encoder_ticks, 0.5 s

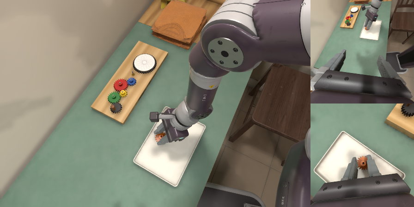R joints 24 43 67 73 131 31 -3, 405 -245 852, 43 24 -87, 48 -88 0, 30. L joints 15 47 -3 119 66 52 1, 430 123 1087, 7 -73 -68, -95 16 -27, 94. Torso joints 864. Base. Camera 349 -54 1542, 13 -41 -90, -98 -22 -5
2319,2533,2810,2876,3535,2403,2009,30,2223,2582,2009,3401,2797,2645,2054,94,864,0,0,2048

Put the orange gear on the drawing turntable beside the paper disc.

2321,2528,2807,2881,3530,2401,2013,0,2223,2583,2008,3401,2796,2645,2055,94,864,0,0,2048
